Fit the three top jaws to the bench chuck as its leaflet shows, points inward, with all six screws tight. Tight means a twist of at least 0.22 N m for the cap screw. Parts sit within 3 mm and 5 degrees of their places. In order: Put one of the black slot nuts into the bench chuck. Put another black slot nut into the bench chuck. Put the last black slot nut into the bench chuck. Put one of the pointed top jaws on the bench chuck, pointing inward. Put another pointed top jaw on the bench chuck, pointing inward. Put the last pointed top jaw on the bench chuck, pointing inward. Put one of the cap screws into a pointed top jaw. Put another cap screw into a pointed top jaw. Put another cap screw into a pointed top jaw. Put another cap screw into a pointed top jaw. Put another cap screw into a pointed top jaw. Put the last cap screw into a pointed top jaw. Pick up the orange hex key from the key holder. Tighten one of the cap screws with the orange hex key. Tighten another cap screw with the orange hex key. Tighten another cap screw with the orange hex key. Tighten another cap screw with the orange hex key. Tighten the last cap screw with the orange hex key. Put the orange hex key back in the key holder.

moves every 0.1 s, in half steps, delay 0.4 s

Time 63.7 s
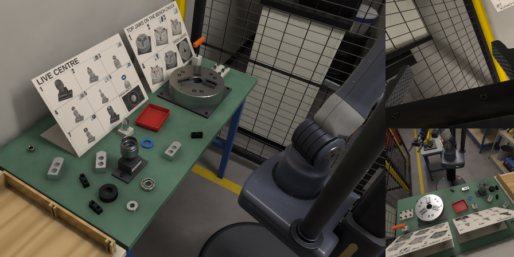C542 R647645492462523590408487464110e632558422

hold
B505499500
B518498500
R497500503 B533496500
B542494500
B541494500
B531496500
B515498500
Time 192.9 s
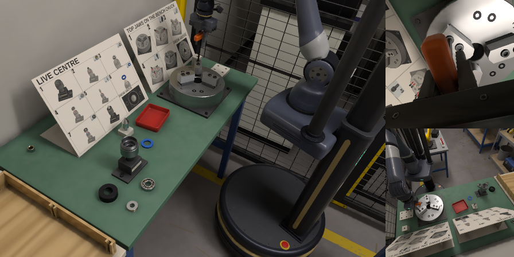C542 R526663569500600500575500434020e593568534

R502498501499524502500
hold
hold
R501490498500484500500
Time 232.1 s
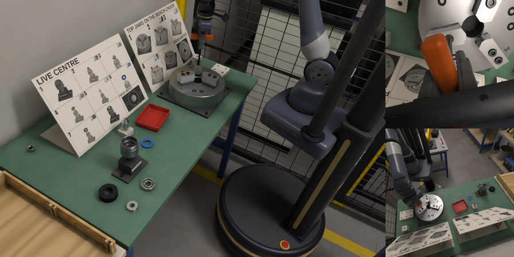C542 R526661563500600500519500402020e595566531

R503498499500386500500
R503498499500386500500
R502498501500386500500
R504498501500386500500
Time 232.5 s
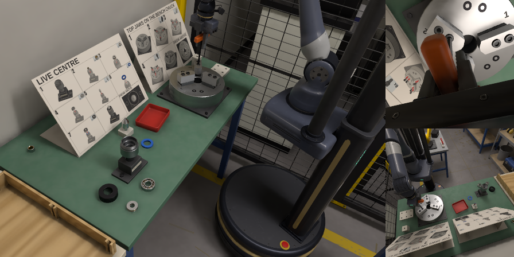C542 R526661563499600500587501450020e595566531

R504498501500386500500
R504498501500386500500
R502498501500384500500
R502498501500384500500
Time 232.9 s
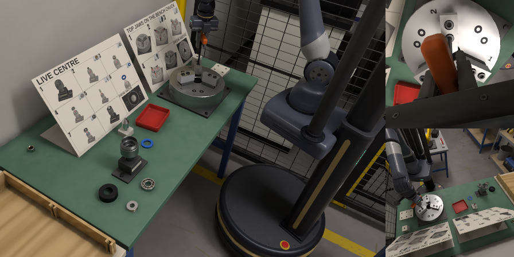C542 R526661563500600500594500534020e595566531

R502498501500386500500
R502498501500386500500
R502498501499386502500
R502498501499386502500
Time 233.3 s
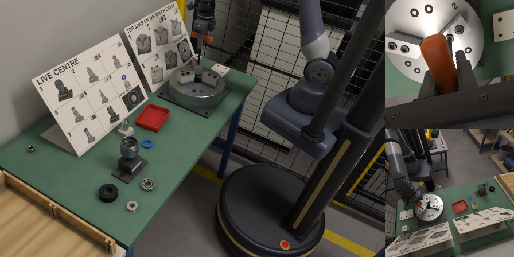C542 R526661563500600500534500594020e595566531

R502498501500388500500
R502498501502388501500
R502498501502386501500
R502496501500386500500
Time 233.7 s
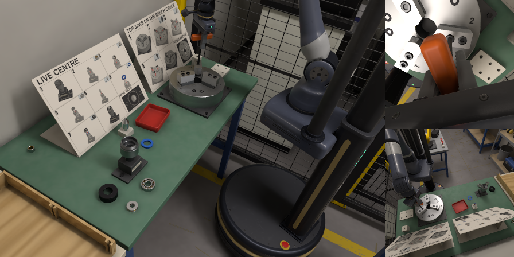C542 R526662563500600500449500586020e595566531

R503498499500384500500
R503498499500394500500
R502498501500436500500
R502498501500476500500
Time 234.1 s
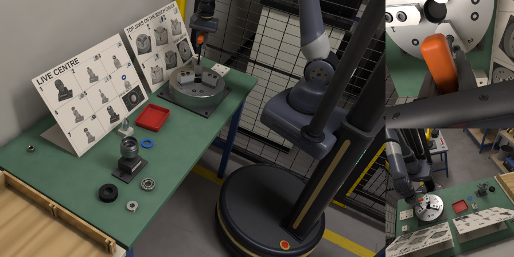C542 R526662563499600501402499517020e595566531

hold
hold
R502500501499504502500
R502502501499506502500
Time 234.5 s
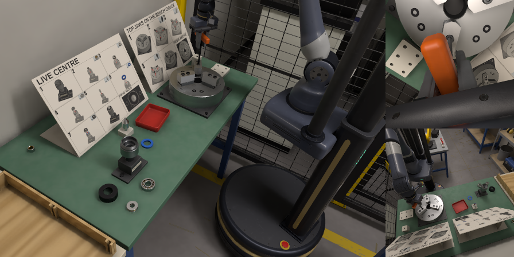C542 R526661563500600501414500448020e595566531

R502504501500508500500
R502508501500518500500
R502506501500556500500
R504502501500594500500
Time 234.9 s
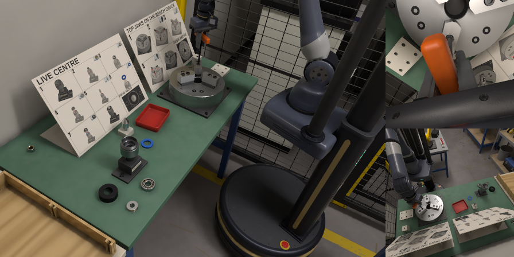C542 R526662563499600500415500447020e595566531

R504500499500610500500
R504500499499616502500
R503500499500616500500
R503500499500618500500
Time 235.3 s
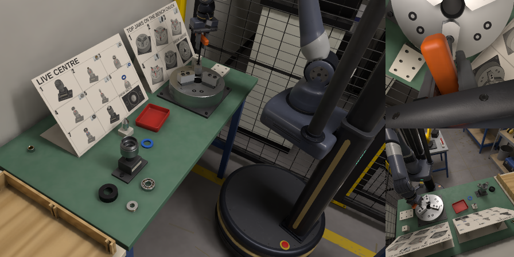C542 R526663563500600500405500467020e594567532

R503500499500616500500
R502500501497614501500
R502500501498616499500
R503500499500616500500
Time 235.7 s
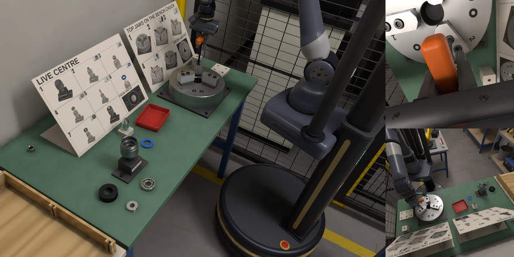C542 R526663563499600501414499551020e595566531

R503500499500616500500
R503500499500614500500
R503500499500616500500
R503500499500616500500
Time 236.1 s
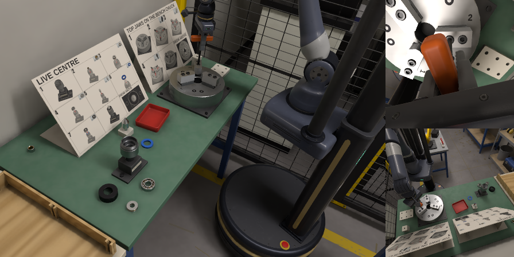C542 R526663563500600500484500599020e594567532

R502500501499616502500
R502500501500616500500
R500500500500616500500
R502500501500616500500
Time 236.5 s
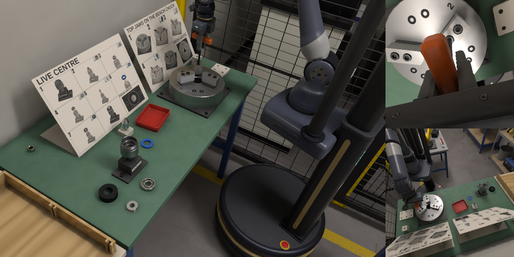C542 R526663563500600501567500575020e594567531

R502500501500616500500
R502500501500614500500
R502500501500616500500
R502500501500618500500
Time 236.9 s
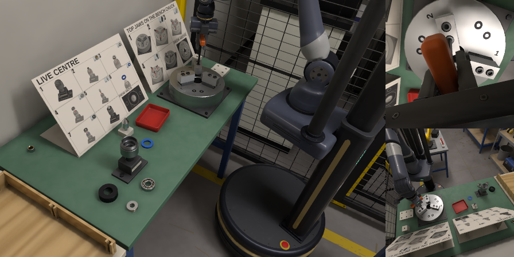C542 R526663563500600500600500495020e594567531

R502500501500616500500
R502500501500606500500
R502500501500566500500
R503500499500524500500
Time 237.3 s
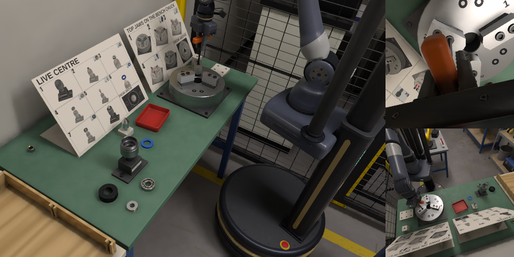C542 R526663563500600500559500420020e594567532

hold
hold
R503492499500484500500
R503484499500462500500
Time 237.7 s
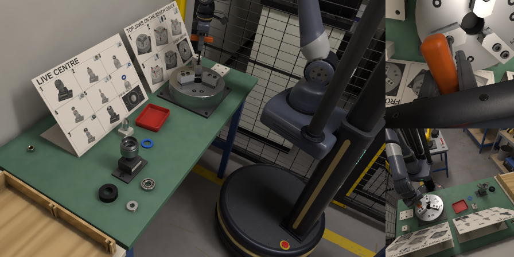C542 R526664563500600500491500400020e594567532

R503486499500430500500
R503494499499402502500
R502498501499390502500
R502498501500386500500
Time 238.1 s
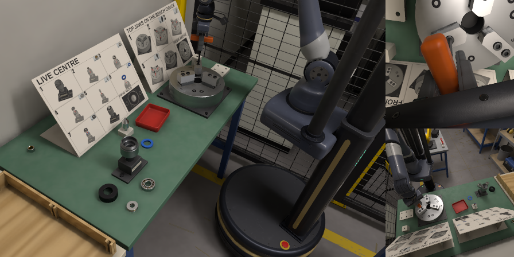C542 R526663563500600500494500400020e594567531

R503498499500386500500
R504498499500384500500
R504498501500388500500
R504498501500386500500
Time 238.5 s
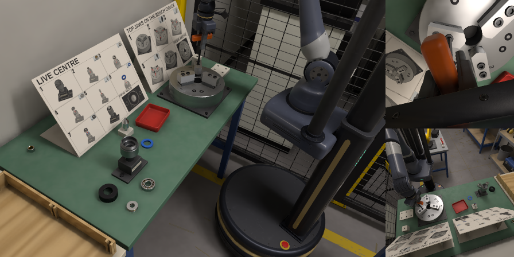C542 R526662563499600500557501418020e595566531

R502498501500388500500
R502496501500386500500
R504498499500384500500
R504498499500388500500
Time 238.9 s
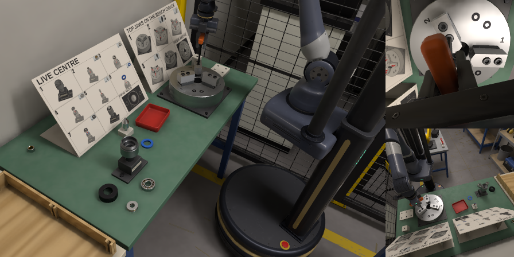C542 R526662563500600500600500492020e595566531

R502498501500386500500
R502498501500384500500
R502498501499386502500
R502498501499386502500
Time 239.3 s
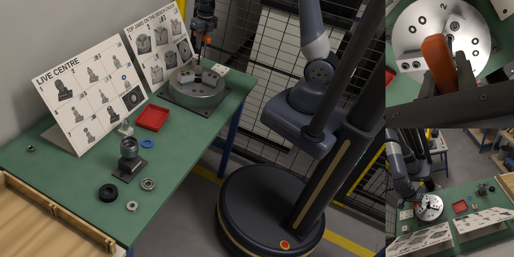C542 R526662563500600500571500571020e595566531

R503498503502384501500
R502498501502386501500
R502498501500386500500
R502498501500386500500
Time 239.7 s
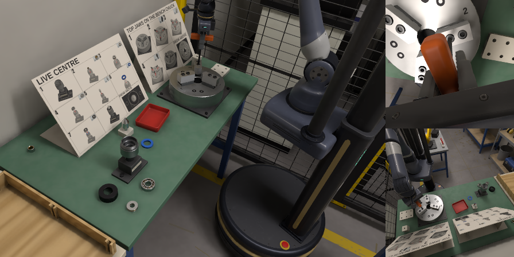C542 R526662563500600500492500600020e595566531

R502498501500386500500
R502498501500384500500
R502498501500386500500
R500498500499396502500
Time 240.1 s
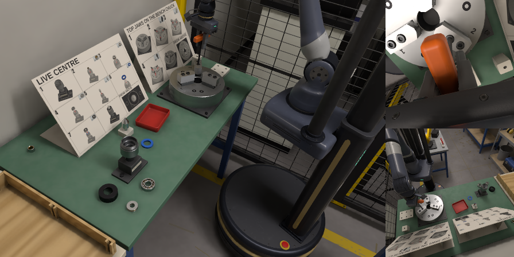C542 R526662563499600501418499557020e595566531

R501498498499434502500
hold
hold
R504498501500500500500
